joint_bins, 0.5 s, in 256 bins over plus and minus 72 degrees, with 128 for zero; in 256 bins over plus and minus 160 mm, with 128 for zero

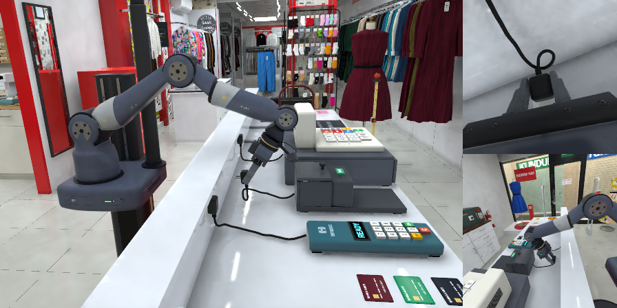R joints -88 67 44 -2 101 4, 87 512 85, 2 -53 -85, 99 -8 7, 35. Torso joints 594. Camera 1143 609 482, -95 -13 -29, -13 99 -4

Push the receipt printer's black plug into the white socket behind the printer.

128 127 131 130 128 119 60 128
